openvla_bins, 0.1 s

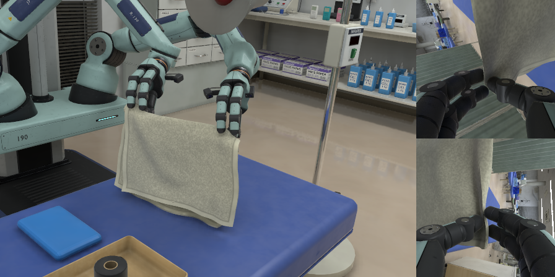R -176 -82 1085, -15 63 -76, -11 -77 -62, 1, tips 0 -14 175, 15 7 179, -15 12 177. L 47 -21 973, -16 69 -70, 16 72 68, 0, tips 0 14 175, 15 -9 176, -15 -6 178. Camera 569, 7 -93 -36

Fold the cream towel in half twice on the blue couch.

133 137 141 141 131 121 0 128 128 128 128 128 128 128 128 128 132 137 141 136 130 124 0 128 128 128 128 128 128 128 128 128
